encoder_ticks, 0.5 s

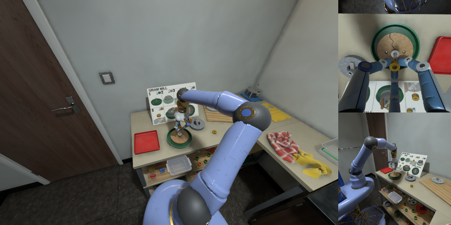R joints -99 -43 -102 104 -44 72 -39, 447 -189 122, 0 0 -100, 64 77 0, 19, tips 0 -17 146, 15 8 146, -16 9 146. Torso joints 488. Base. Camera 17 113 683, 69 -35 -64, -45 -89 0
916,1564,891,3236,1545,2864,1602,19,0,-17,146,15,8,146,-16,9,146,488,0,0,2048

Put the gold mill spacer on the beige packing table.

1004,1538,888,3211,1523,2880,1502,4,0,-12,144,9,5,143,-9,4,143,488,0,0,2048
